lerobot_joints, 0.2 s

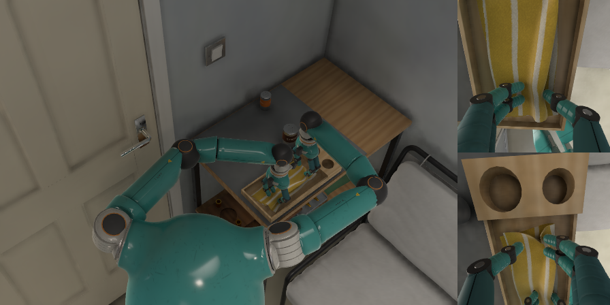R joints 81 77 -52 99 -91 95 -2, 508 -326 48, -2 -1 -100, -74 -68 2, 30, tips 0 -25 145, 12 23 146, -12 23 146. L joints 120 -1 -79 63 -86 85 -49, 392 -228 29, 1 1 -100, -74 -68 -1, 28, tips 0 23 145, 12 -23 146, -12 -22 146. Torso joints 417. Base. Camera -665 -126 1604, 62 4 -79, 6 -100 1
{"right_j1.pos": 81.2, "right_j2.pos": 76.7, "right_j3.pos": -51.8, "right_j4.pos": 98.8, "right_j5.pos": -90.6, "right_j6.pos": 94.6, "right_j7.pos": -1.7, "right_grip.pos": 24, "right_thumb_x.pos": 0.0, "right_thumb_y.pos": -24.6, "right_thumb_z.pos": 145.1, "right_index_x.pos": 11.5, "right_index_y.pos": 23.3, "right_index_z.pos": 146.1, "right_middle_x.pos": -11.5, "right_middle_y.pos": 22.6, "right_middle_z.pos": 146.3, "left_j1.pos": 119.9, "left_j2.pos": -1.2, "left_j3.pos": -79.4, "left_j4.pos": 62.5, "left_j5.pos": -86.5, "left_j6.pos": 85.2, "left_j7.pos": -49.0, "left_grip.pos": 22, "left_thumb_x.pos": 0.0, "left_thumb_y.pos": 23.0, "left_thumb_z.pos": 144.5, "left_index_x.pos": 11.5, "left_index_y.pos": -22.7, "left_index_z.pos": 146.1, "left_middle_x.pos": -11.5, "left_middle_y.pos": -21.5, "left_middle_z.pos": 145.9, "t1.pos": 417.2, "forward.pos": 0.0, "left.pos": 0.0, "turn_left.pos": 0.0}

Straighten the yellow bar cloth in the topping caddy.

{"right_j1.pos": 80.3, "right_j2.pos": 76.6, "right_j3.pos": -52.0, "right_j4.pos": 98.8, "right_j5.pos": -91.3, "right_j6.pos": 93.6, "right_j7.pos": -1.9, "right_grip.pos": 18, "right_thumb_x.pos": 0.0, "right_thumb_y.pos": -18.3, "right_thumb_z.pos": 143.6, "right_index_x.pos": 11.5, "right_index_y.pos": 18.9, "right_index_z.pos": 145.2, "right_middle_x.pos": -11.5, "right_middle_y.pos": 17.8, "right_middle_z.pos": 145.3, "left_j1.pos": 119.8, "left_j2.pos": -1.3, "left_j3.pos": -79.4, "left_j4.pos": 62.4, "left_j5.pos": -86.5, "left_j6.pos": 85.1, "left_j7.pos": -49.0, "left_grip.pos": 24, "left_thumb_x.pos": 0.0, "left_thumb_y.pos": 24.2, "left_thumb_z.pos": 144.9, "left_index_x.pos": 11.5, "left_index_y.pos": -22.9, "left_index_z.pos": 146.3, "left_middle_x.pos": -11.5, "left_middle_y.pos": -21.6, "left_middle_z.pos": 146.1, "t1.pos": 417.1, "forward.pos": 0.0, "left.pos": 0.0, "turn_left.pos": 0.0}
